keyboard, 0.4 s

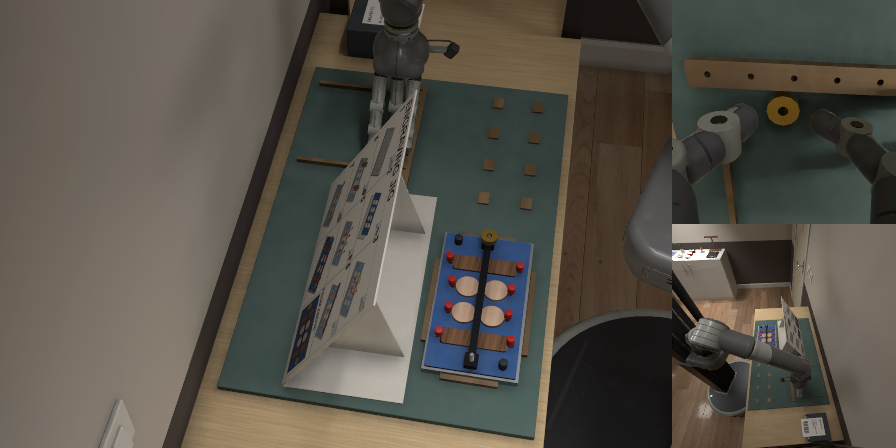R 63 1433 1428, 1 100 2, -21 2 -98, 39, tips 0 -32 176, 30 125 157, 0 30 178, -30 125 157. Base. Camera 1487, -3 78 62, 100 4 0

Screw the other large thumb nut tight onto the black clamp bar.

> f14 w1
